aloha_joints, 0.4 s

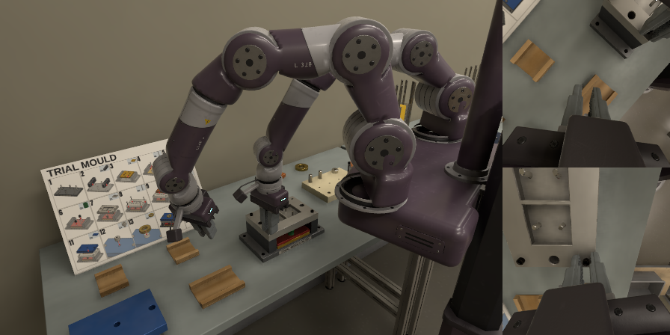R joints -53 46 30 72 0 32 146, 332 172 96, 0 0 -100, -100 5 0, 15. L joints 37 18 62 69 33 45 -136, 393 335 148, 12 -39 -91, -96 -30 0, 14. Torso joints 857. Base. Camera -158 729 644, 63 -64 -44, -73 -68 -5
[0.650, 0.311, 1.081, 1.196, 0.572, 0.792, -2.376, 0.15, -0.927, 0.811, 0.526, 1.251, -0.004, 0.551, 2.550, 0.16, 0.857, 0.000, 0.000, 0.000]

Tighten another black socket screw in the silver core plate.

[0.650, 0.311, 1.081, 1.196, 0.572, 0.792, -2.376, 0.15, -0.925, 0.814, 0.524, 1.247, -0.003, 0.554, 1.655, 0.16, 0.857, 0.000, 0.000, 0.000]
